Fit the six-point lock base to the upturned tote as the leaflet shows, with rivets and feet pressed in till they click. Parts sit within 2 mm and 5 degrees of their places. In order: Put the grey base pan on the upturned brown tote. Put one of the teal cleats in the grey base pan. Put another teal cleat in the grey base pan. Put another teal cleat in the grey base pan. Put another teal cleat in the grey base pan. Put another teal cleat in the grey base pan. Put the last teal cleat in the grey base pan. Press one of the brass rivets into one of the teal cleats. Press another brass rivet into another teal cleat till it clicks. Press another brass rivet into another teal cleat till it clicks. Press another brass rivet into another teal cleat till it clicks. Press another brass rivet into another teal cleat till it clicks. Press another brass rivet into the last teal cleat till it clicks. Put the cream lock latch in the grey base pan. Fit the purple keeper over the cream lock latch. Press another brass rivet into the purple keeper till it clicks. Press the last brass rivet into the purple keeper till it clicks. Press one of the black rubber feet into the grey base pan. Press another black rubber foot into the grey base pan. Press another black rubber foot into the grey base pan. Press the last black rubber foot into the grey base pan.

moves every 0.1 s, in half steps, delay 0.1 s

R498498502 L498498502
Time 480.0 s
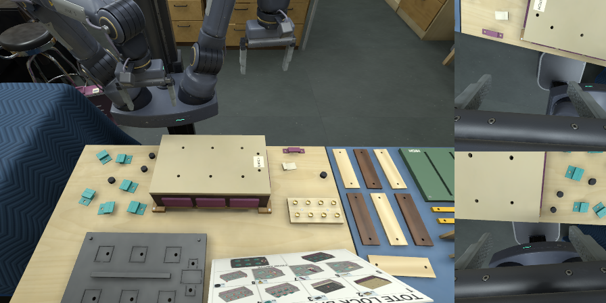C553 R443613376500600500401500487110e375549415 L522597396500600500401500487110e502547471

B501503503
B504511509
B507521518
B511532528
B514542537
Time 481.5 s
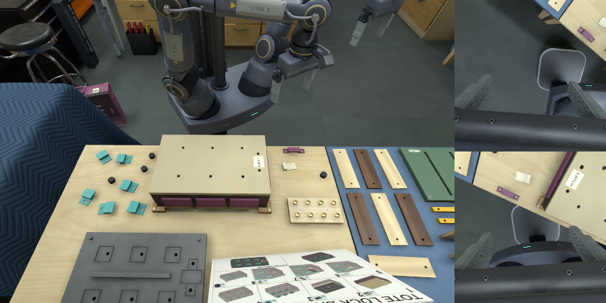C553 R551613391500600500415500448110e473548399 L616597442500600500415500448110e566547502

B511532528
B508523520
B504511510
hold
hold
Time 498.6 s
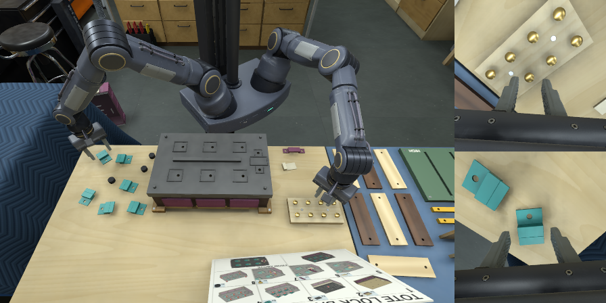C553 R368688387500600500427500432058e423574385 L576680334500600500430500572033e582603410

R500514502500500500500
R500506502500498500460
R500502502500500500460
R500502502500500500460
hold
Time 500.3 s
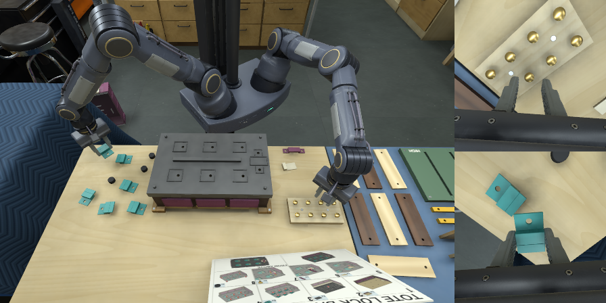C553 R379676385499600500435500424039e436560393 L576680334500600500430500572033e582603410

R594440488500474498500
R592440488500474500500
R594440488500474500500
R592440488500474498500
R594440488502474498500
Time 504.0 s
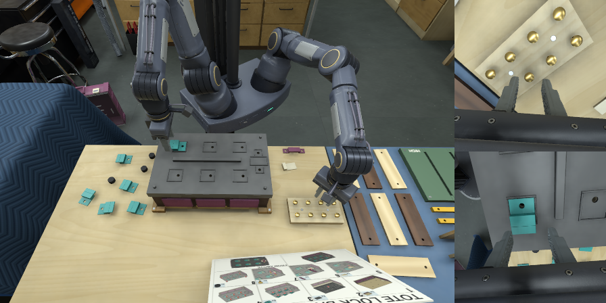C553 R444650370500600501500501400050e452545433 L576680334500600500430500572033e582603410

R415508442
R415518444500496502500
R419530446498496502500
R420540448
R424548449498498500500
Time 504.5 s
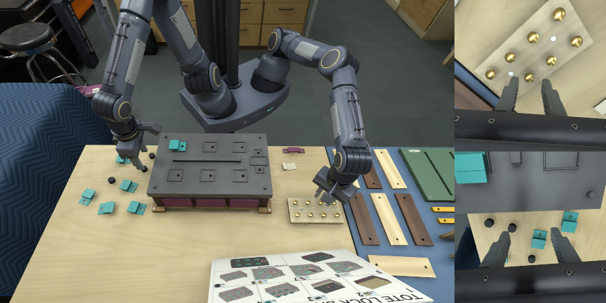C553 R422656354500600501504501400058e449548409 L576680334500600500430500572033e582603410

R426554451498496500500e472540409
R428558453
R428560453498498502500
R432558453498498502500
R430558453498496502500
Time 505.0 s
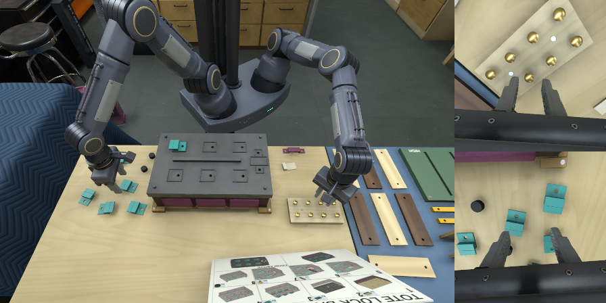C553 R404671341500600500506500400058e441561387 L576680334500600500430500572033e582603410

R432554455
R440548461498498500500
R459540472
R477530485
R492514494
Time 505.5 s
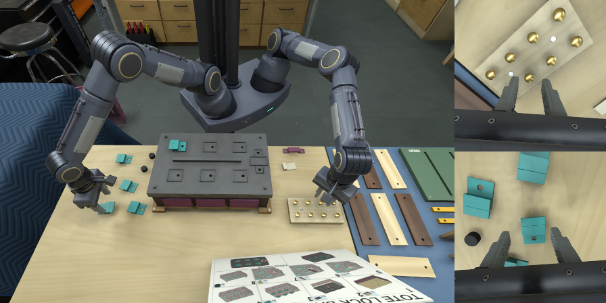C553 R391683332500600500508500400058e433575376 L576680333500600500430500572033e582603410

hold
hold
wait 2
R500512500
R500526500
R500530500
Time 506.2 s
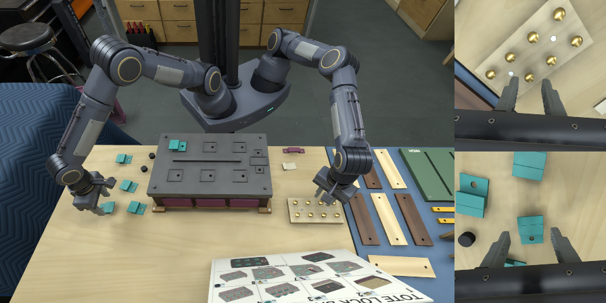C553 R390685331500600500508500400058e432576375 L576680334500600500430500572033e582603410

R500522502
R500514502500502500500
R500508504500502500460
R500502502500500500460
R500500504500500500460
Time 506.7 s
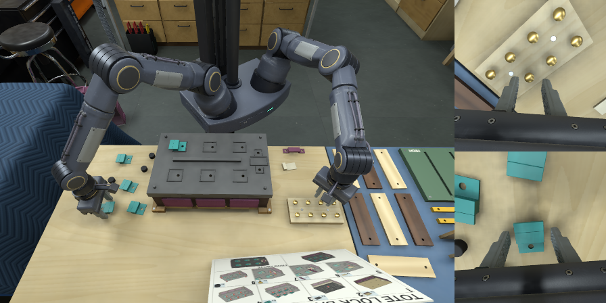C553 R390691331500600500507500400058e431579373 L576680334500600500430500572033e582603410

R502500502
hold
R500498502500500500460
R500498502500498500490
R500498504500500500490
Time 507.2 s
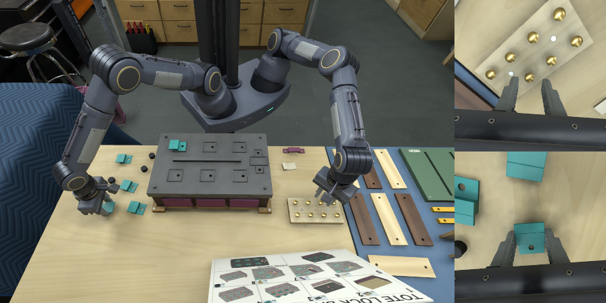C553 R390691331500600500507500400039e431580373 L576680334500600500430500572033e582603410

R500498504500500500490
hold
R500498502
hold
R502494502
R508470506500506500500
R518446509500514500500
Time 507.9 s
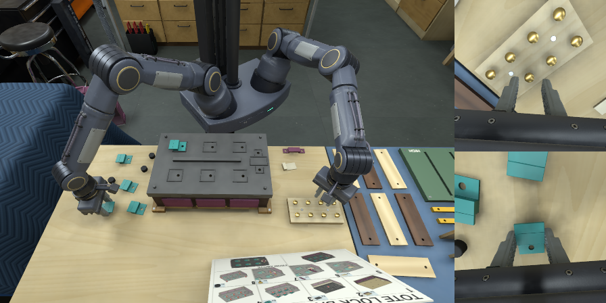C553 R390691331500600500508500400039e431580373 L576680334500600500430500572033e582603410

R533436513500526500500
R543440518500534500500
R547444520500538500500
R549444520500540500500
R549444520500540500500
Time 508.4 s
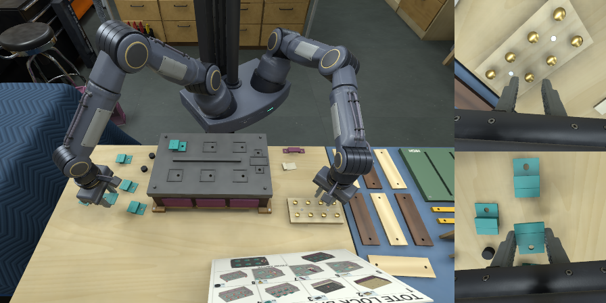C553 R400675335500600500480500402039e441565381 L576680334500600500430500572033e582603410

R549444520500538500500
R549444520500538498500
R549446520502538498500
R549446520502540500500
R549446522500540500500
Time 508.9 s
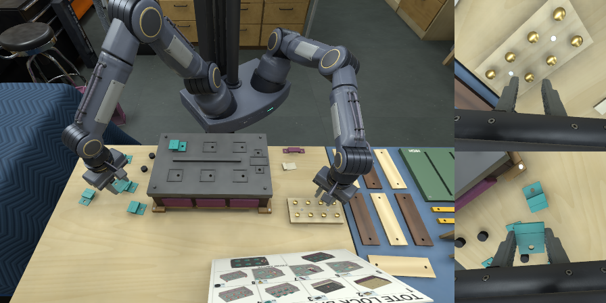C553 R412661339500600500447500415039e448554393 L576680334500600500430500572033e582603410

R549454522500538500500
R547462520500538500500
R549474518500540500500
R549484520500540498500
R549488522500540498500
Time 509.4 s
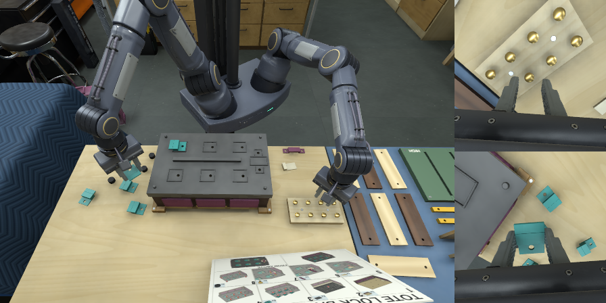C553 R425652344499600500421500439039e450549406 L576680334500600500430500572033e582603410

R549490520500540498500
R549490520500540500500
R549492520500538500500
R549492522500540500500
R549494520500540500500
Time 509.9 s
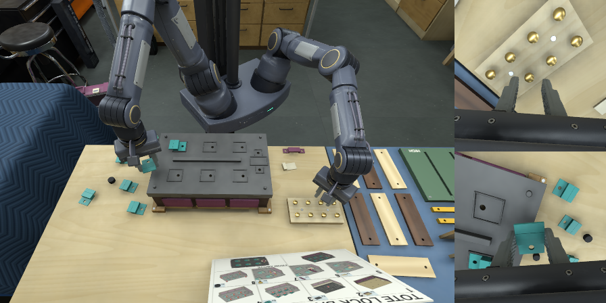C553 R438650349500600500404500471039e449547414 L576680334500600500430500572033e582603410

R549496520500540498500
R551496520500540498500
R549498520500540500500
R549498520500538500500
R549498520500538500500
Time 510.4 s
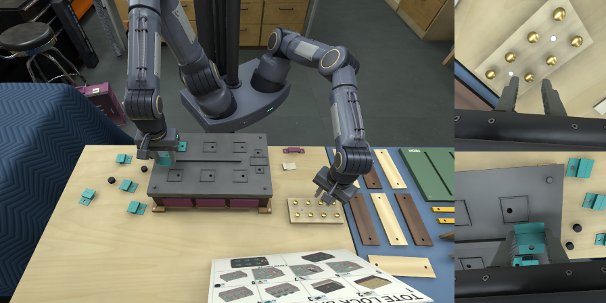C553 R450649354500600500400500506039e448547420 L576680334500600500430500572033e582603410

R549498522500540498500
R549498522500540498500
R549498520500540500500
R549498520500540500500
R549498520500540498500
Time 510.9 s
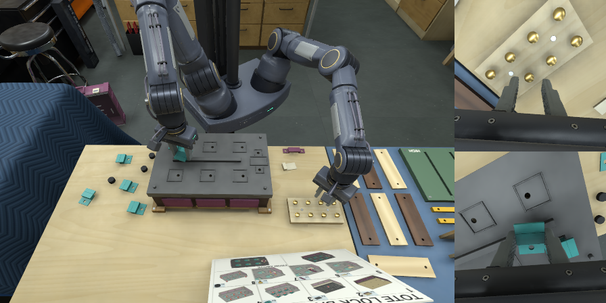C553 R463649359500600500409500541039e447547422 L576680334500600500430500572033e582603410

R549498520500540498500
R549498522500540500500
R549498520500538500500
R549498520500540500500
R549498520500540498500
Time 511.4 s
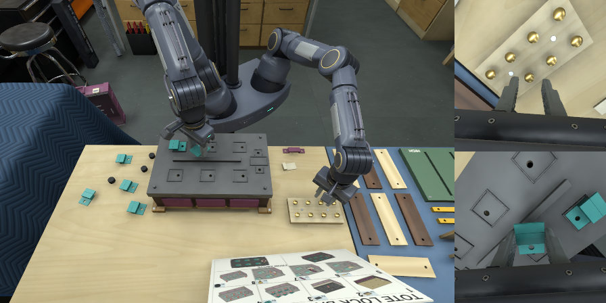C553 R475649363500600500429500570039e447547422 L576680334500600500430500572033e582603410

R549498522500538498500
R549498522500538500500
R549498520500540500500
R549500520500540498500
R551500520500540498500
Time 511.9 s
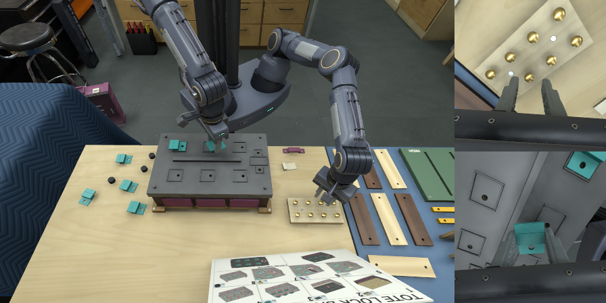C553 R488649368500600500458500591039e447547419 L576680334500600500430500572033e582603410

R549500520500540500500
R549502522500540500500
R547508520500538500500
R543516520500536500500
R531524513500526500500
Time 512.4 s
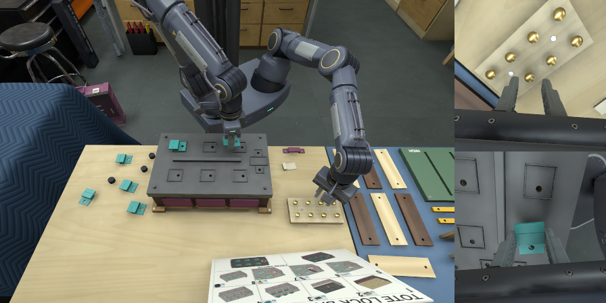C553 R499650373500600500488500599039e449547414 L576680334500600500430500572033e582603410

R516528509500514498500
R508518506
R502506504
hold
hold
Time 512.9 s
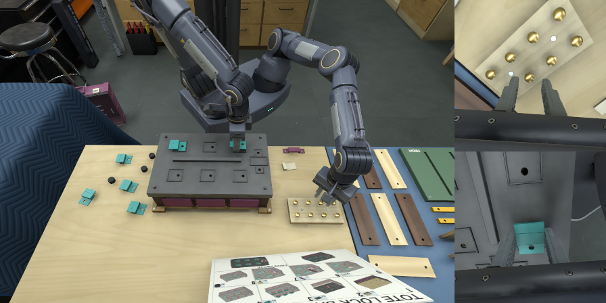C553 R503655374500600500501500600039e452548408 L576680334500600500430500572033e582603410

R500506502
R500512502
R500514502
R500512502
R500508502
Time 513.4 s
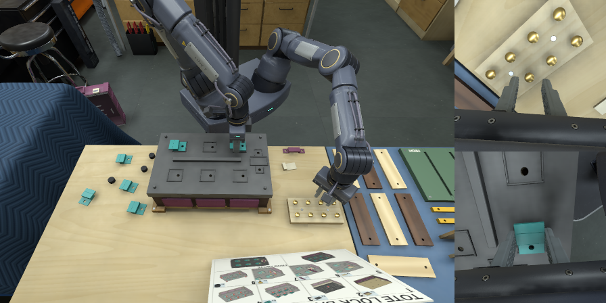C553 R503658374500600500501500600039e453548406 L576680334500600500430500572033e582603410

hold
hold
hold
R500498502500500500515
R500498502500500500511
hold
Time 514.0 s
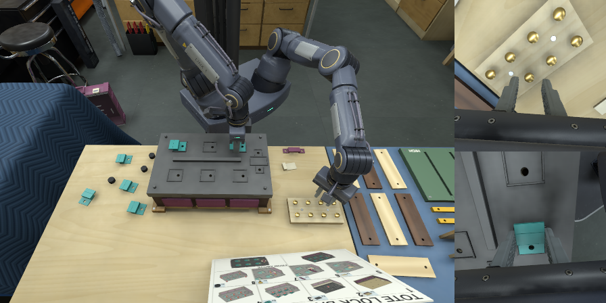C553 R503658374500600500501500600045e453548405 L576680334500600500430500572033e582603410

hold
hold
R500494504
R500480504
R496466502
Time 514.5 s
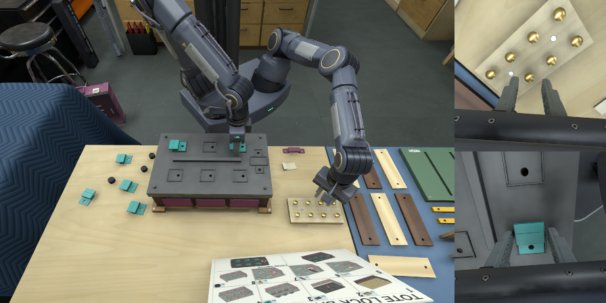C553 R503657374500600500501500600050e452548406 L576680334500600500430500572033e582603410

R478458497500494500500
R452460492500488500508
R423474485500480500500
R403490480500474500500
R393500481500472500500
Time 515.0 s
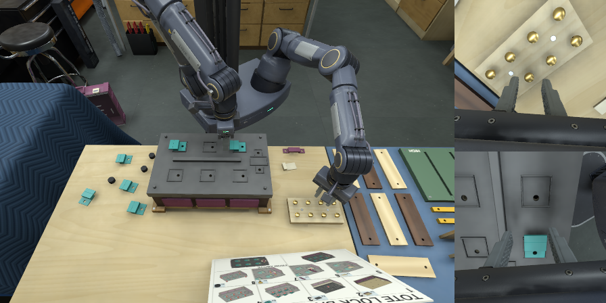C553 R489650371501600500488500599058e447547420 L576680334500600500430500572033e582603410

R389500479498470502500
R391498479498470502500
R391498479500470502500
R391500479500470502500
R391500479498472502500
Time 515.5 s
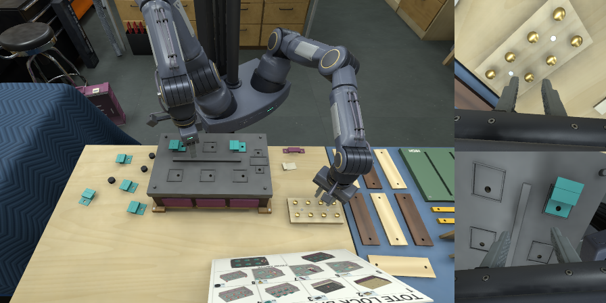C553 R463650365501600500465500594058e446547428 L576680334500600500430500572033e582603410

R393500479498472502500
R393502479500470502500
R393506479500470502500
R391510479500472502500
R391516481500472502500
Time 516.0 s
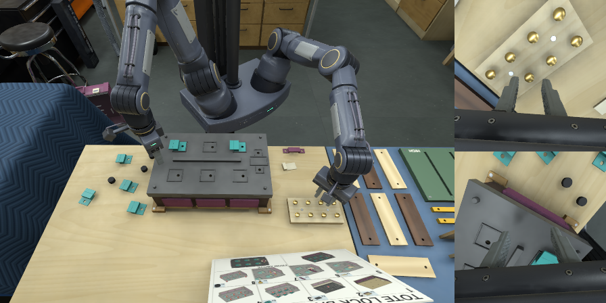C553 R432651358501600500440500580058e449546419 L576680334500600500430500572033e582603410

R397522481498472502500
R397530481498472500500
R399540480500472500500
R403548480500472502500
R409550482498474502500
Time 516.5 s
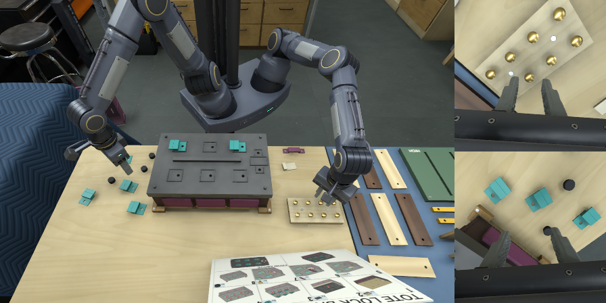C553 R406660352501600500422500563058e449553396 L576680333500600500430500572033e582603410

R407552482498474502500
R407554482498474500500
R407554482498474500500
R407552484498474500500
R413550484500476502500
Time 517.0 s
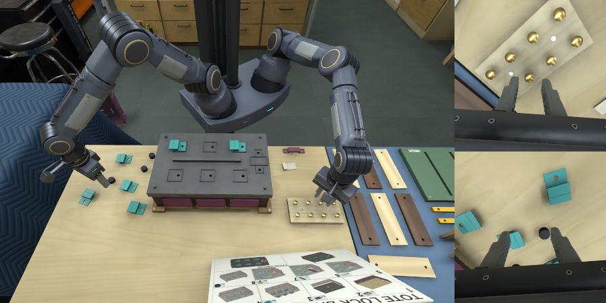C553 R381675346501600500410501543058e436570379 L576680333500600500430500572033e582603410

R421546483500478502500
R441540489498484500500
R468528493498492500500
R488514499
R498502500500498502500
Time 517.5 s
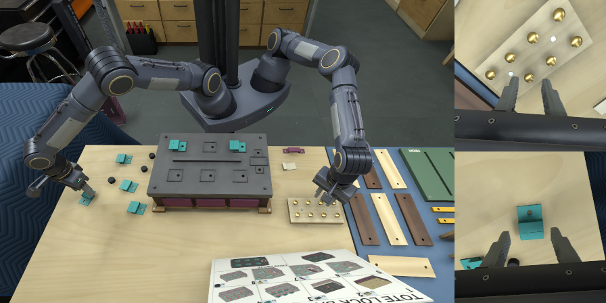C553 R368684343501600500405501532058e426583374 L576680334500600500430500572033e582603410

hold
hold
R500514500
R500528500498498500500
R500530500
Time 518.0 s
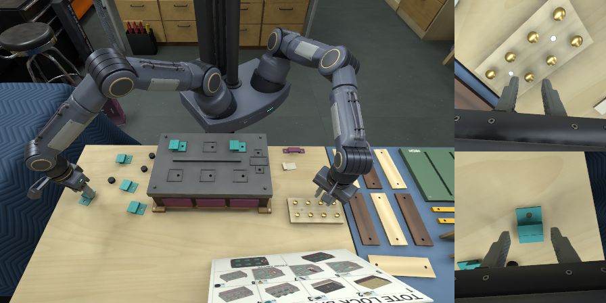C553 R368687343500600500405500531058e426584373 L576680334500600500430500572033e582603410

R500520502500498500500
R500512502
R500506502500500500460
R500504502498500500460
R502502502498500500460
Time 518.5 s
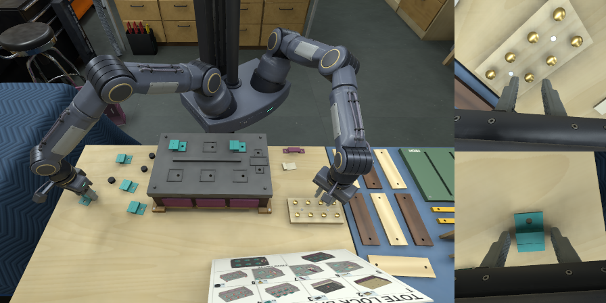C553 R368690343500600500405500531058e425586372 L576680334500600500430500572033e582603410

hold
R500498502
R500498502500500500460
R500498502500500500490
R500498502500500500490
R500498504500500500490
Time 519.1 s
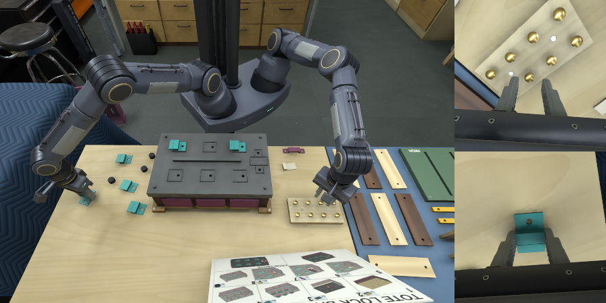C553 R368691342501600499405501531039e425586373 L576680334500600500430500572033e582603410

hold
hold
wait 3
R514470501500494500500
R532442503500488500500
R558428501500476502500
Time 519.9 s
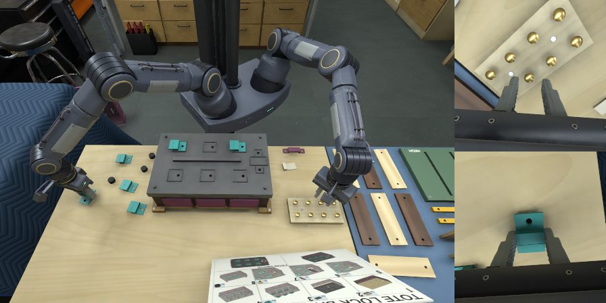C553 R371685343500600499404501527039e427581374 L576680333500600500430500572033e582603410

R582430502500468500500
R592434502500464500500
R596432504500462498500
R596434504502462498500
R594436504502462500500
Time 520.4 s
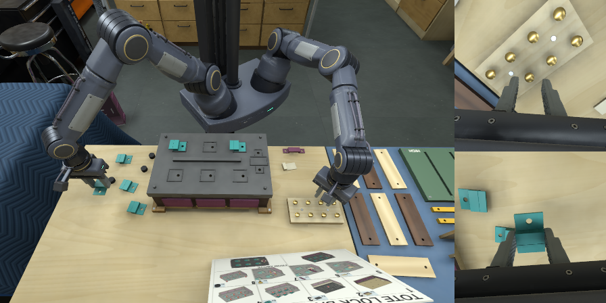C553 R394668343500600499400500495039e441562385 L576680334500600500430500572033e582603410

R596434502500462500500
R594434502500462498500
R596436502500462498500
R596444504500462500500
R596462504502462500500
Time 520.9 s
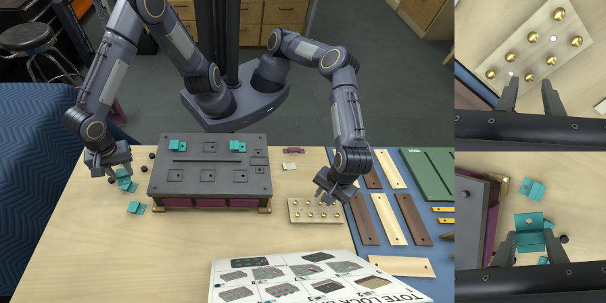C553 R419652344500600499408500462039e449550402 L576680334500600500430500572033e582603410

R600478502502462500500
R596490502500462498500
R598496504500462498500
R596498504500462498500
R598500502500462500500
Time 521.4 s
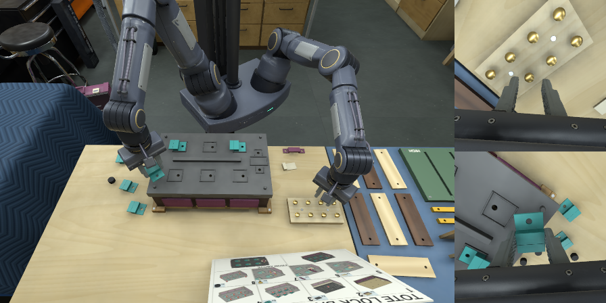C553 R445650344501600500427501432039e450548410 L576680334500600500430500572033e582603410

R596500502500462500500
R598500504500462498500
R598500504500462498500
R598502504500462500500
R596502504500462500500
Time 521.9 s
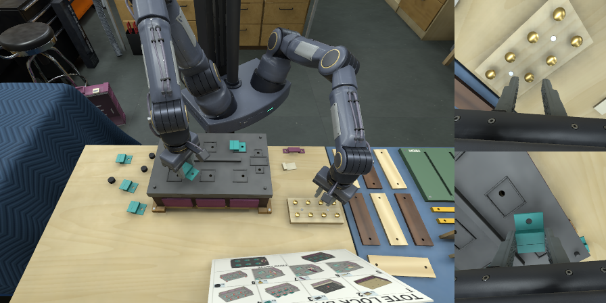C553 R470650345500600501454501411039e451548407 L576680334500600500430500572033e582603410

R596502504500462498500
R596502504500462498500
R596502504500462498500
R594502504500462500500
R584504502500466500500
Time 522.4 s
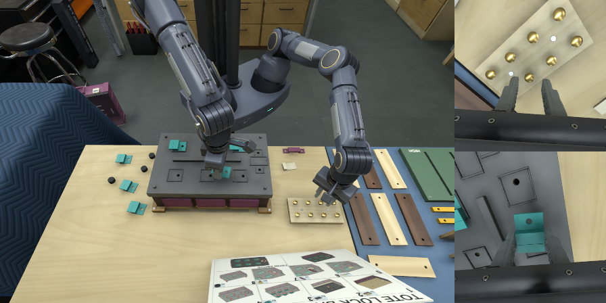C553 R495651345500600501487501401039e456550398 L576680334500600500430500572033e582603410

R560514503500476500500
R530522503498488498500
R512518503
hold
R500498502500500500500
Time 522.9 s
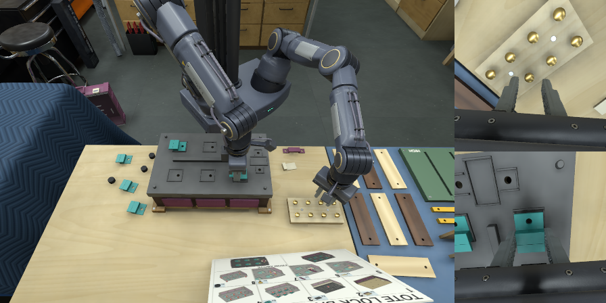C553 R503655345501600501499501400039e459551393 L576680334500600500430500572033e582603410

R500498502
hold
R500506502
R500512502
R500514502
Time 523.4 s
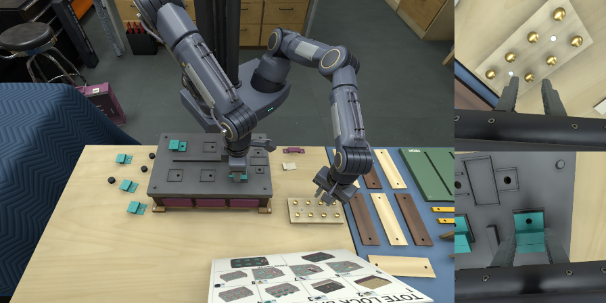C553 R503657345501600501499501400039e460552392 L576680334500600500430500572033e582603410

R500512502
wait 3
R500498502500500500514
R500496502500500500511
hold
hold
